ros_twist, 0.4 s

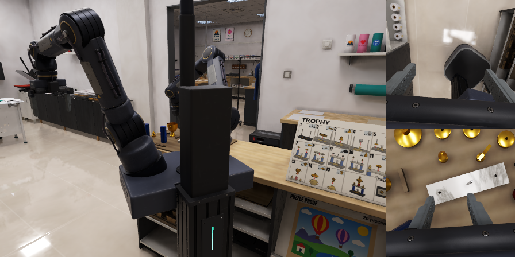R 522 -217 1010, 12 -39 -91, -95 -32 1, 51. L 278 440 1183, 0 0 -100, 50 -86 0, 110. Base. Camera -768 320 1361, 88 -40 -27, -42 -91 0

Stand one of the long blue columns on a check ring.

right_twist: {linear: {x: 0.163, y: 0.176, z: 0.009}, angular: {x: 0.12, y: 0.06, z: 0.42}}
right_gripper: {position: 0.051}
left_twist: {linear: {x: 0.000, y: 0.000, z: 0.000}, angular: {x: 0.00, y: 0.00, z: 0.00}}
left_gripper: {position: 0.110}
cmd_vel: {linear: {x: 0.000, y: 0.000}, angular: {z: 0.000}}
